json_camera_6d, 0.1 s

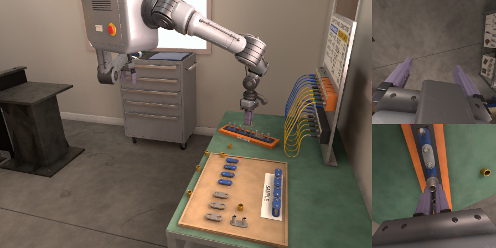R 318 -13 1492, 3 91 41, -65 33 -68, 12. L -384 -291 1970, 2 91 41, 73 26 -63, 94. Base. Camera 1539, -2 -91 -41
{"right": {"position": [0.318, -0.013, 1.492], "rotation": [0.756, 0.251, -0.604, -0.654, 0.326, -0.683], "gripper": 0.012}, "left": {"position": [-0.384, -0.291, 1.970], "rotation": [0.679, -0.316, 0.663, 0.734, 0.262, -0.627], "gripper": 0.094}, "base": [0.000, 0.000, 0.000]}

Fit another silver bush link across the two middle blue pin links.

{"right": {"position": [0.319, -0.012, 1.493], "rotation": [0.762, 0.248, -0.598, -0.647, 0.328, -0.688], "gripper": 0.000}, "left": {"position": [-0.384, -0.291, 1.970], "rotation": [0.679, -0.315, 0.663, 0.734, 0.261, -0.627], "gripper": 0.094}, "base": [0.000, 0.000, 0.000]}
